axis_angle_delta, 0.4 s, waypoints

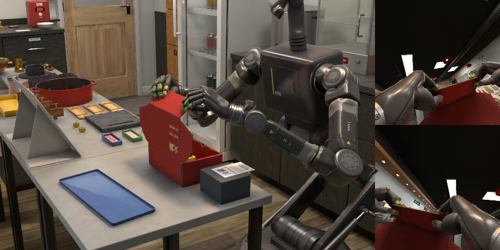R 585 -71 1019, 66 71 -25, 35 1 94, 0, tips 16 42 124, 21 54 126, 5 52 125, -13 49 122, -27 49 110. L 583 75 1020, 64 -70 -32, -35 11 -93, 0, tips 17 -41 124, 21 -54 127, 5 -51 125, -13 -47 121, -28 -49 110. Base. Camera 1339 1355 1443, -48 -82 -31, -86 51 -1

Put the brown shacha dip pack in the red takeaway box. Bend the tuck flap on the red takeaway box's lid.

right position: -0.3 0.1 -1.7; rotation: 0.00 -1.00 0.00 17.2; thumb: 0.3 3.6 -2.1; index: -0.2 -2.7 -1.4; middle: 0.0 -0.7 -0.3; ring: 0.3 -0.9 -0.4; little: 0.0 0.0 0.0
left position: -0.1 0.0 -2.0; rotation: 0.24 -0.97 -0.03 17.6; thumb: 0.1 -3.6 -2.1; index: -0.2 2.9 -1.5; middle: 0.0 1.0 -0.5; ring: 0.2 0.4 -0.2; little: 0.0 0.0 0.0
base: 0.0 0.0 0.0
